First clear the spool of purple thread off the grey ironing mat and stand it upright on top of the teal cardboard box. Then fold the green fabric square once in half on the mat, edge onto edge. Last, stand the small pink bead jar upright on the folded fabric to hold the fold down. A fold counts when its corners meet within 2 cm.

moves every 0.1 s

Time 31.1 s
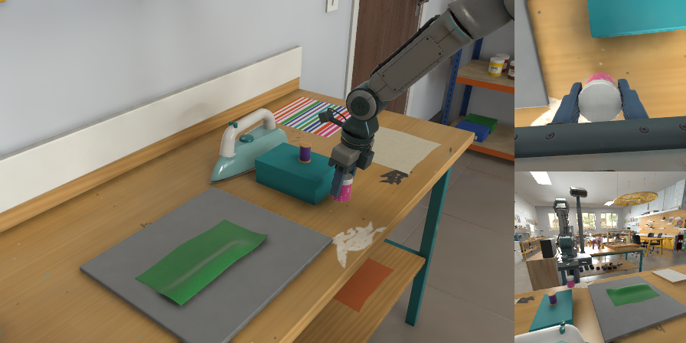C530 R546648491485598512561500579043e609531446

R478495488500493500500
R466493482500492500500
R460493478500492500500
R454493476500492500500
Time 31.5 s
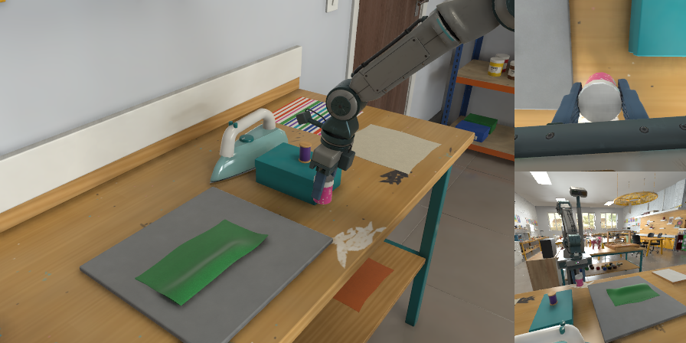C530 R532645483484598510552500586043e604534444

R450495473500492501500
R447497472500492501500
R447499472500492501500
R447501472500492500500
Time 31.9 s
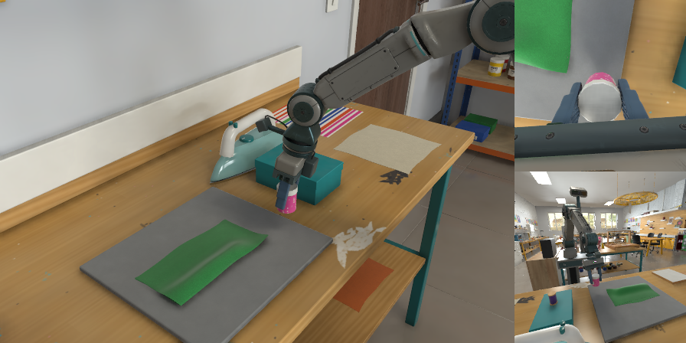C530 R511644471483598508541500591043e594541440

R448502472500492500500
R448501472500492500500
R447501472500492501500
R447501472500492501500
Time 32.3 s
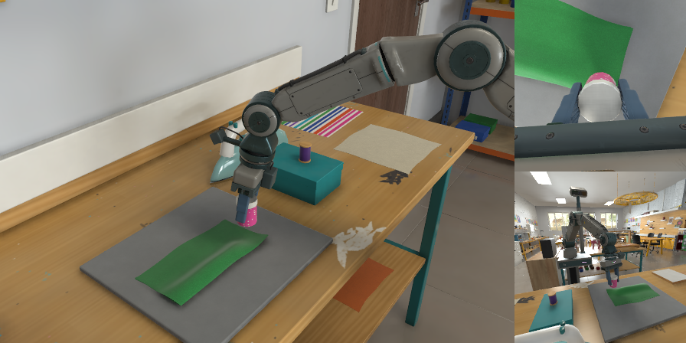C530 R490645459482598505531500595043e581554436

R448503473501493501500
R455511476501494501500
R465519481500495501500
R479525489
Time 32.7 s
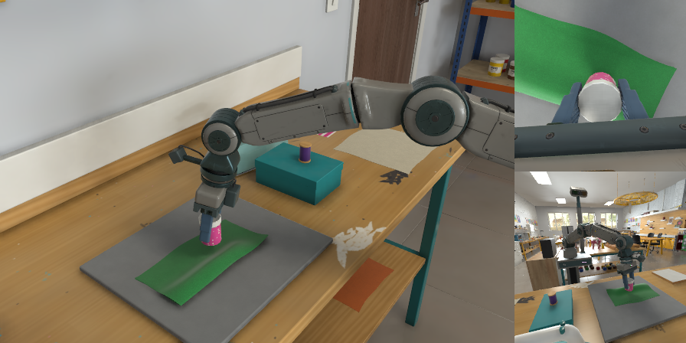C530 R473650450482598504523500597043e570574431

R490525496
R497519499
R499512500
hold
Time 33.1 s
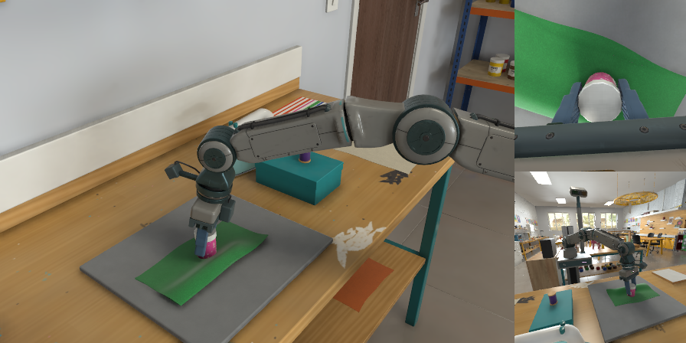C530 R471657450481598504523500597043e567582430

hold
hold
R501502500500500499526
R501501500
R500500500
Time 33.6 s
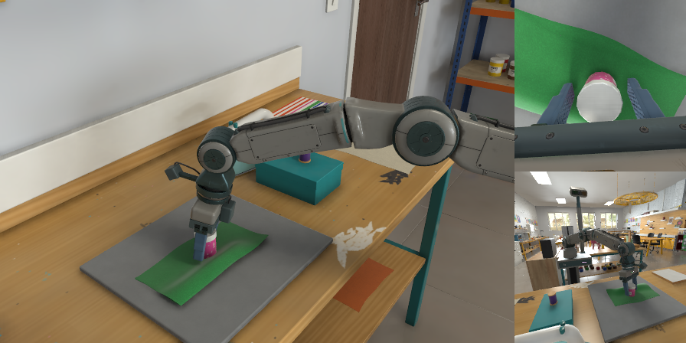C530 R472658449482598504523500597069e567583430

R500497501
R500497500
R501490500
R502481500500500500504
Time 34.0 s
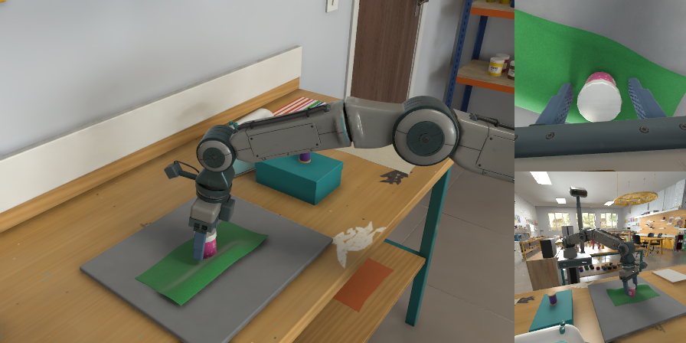C530 R472656449482598504523500597069e567582430

R505469500
R508464498500500500506
R515458496
R523458494500500500508
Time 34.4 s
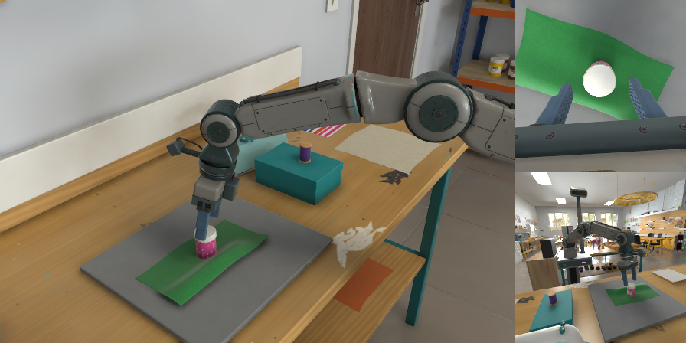C530 R475642449481598505523500597069e571569430

R527463494
R527471494
R524479495
R518484496
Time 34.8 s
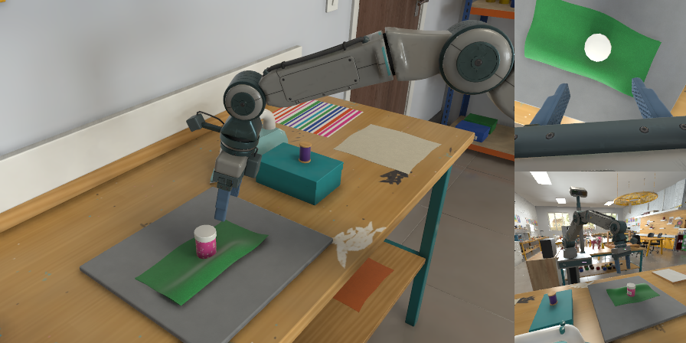C530 R485629446481598505523500597077e581551429

R510492498
R503498499500500499503
hold
R500499500500500500500
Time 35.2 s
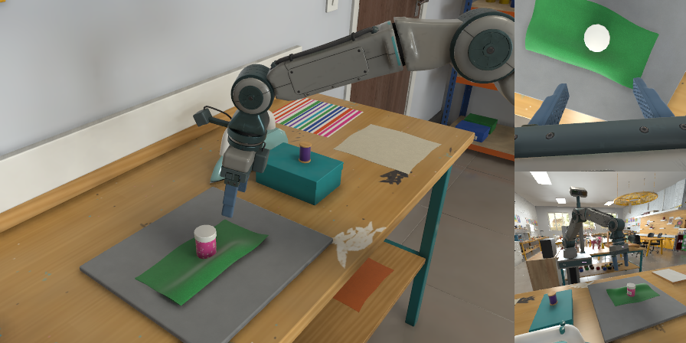C530 R488627446482598505523500597080e583548428

hold
hold
hold
hold
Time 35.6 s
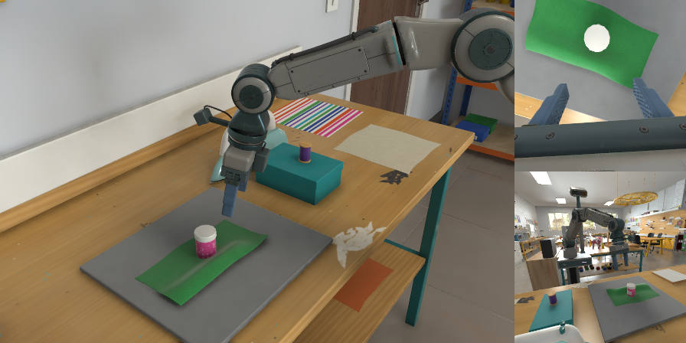C530 R488627446481598505523500597080e583548428

hold
hold
hold
hold
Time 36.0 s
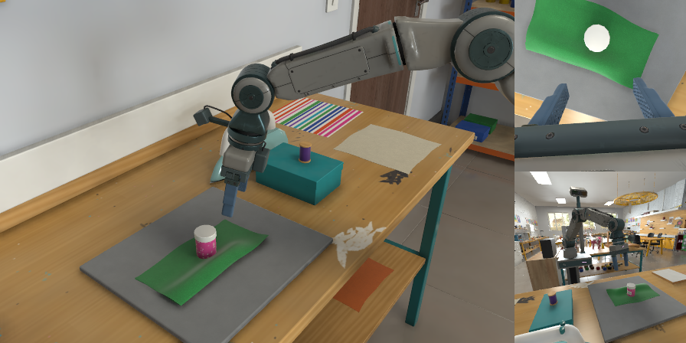C530 R488627446481598505523500597080e583548428

hold
hold
hold
hold
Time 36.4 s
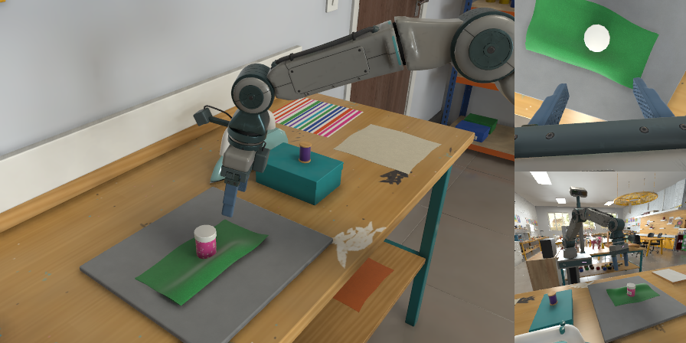C530 R488627446481598505523500597080e583548428

done
